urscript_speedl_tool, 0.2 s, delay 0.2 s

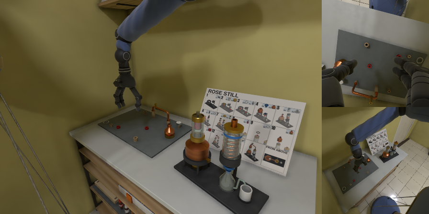R -191 338 853, 0 100 -1, -85 0 53, 98, tips 0 -61 177, 15 60 178, -15 59 179. Base. Camera 535, -2 38 92, 100 5 0

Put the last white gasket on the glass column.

speedl(in_tool([-0.031, 0.184, 0.065, 0.00, 0.04, -0.15]), a=5)
rq_move(74)
set_thumb([0.000, -0.011, 0.000])
set_index([0.000, 0.011, 0.000])
set_middle([0.000, 0.005, 0.000])
set_base([0.000, 0.000, 0.00])
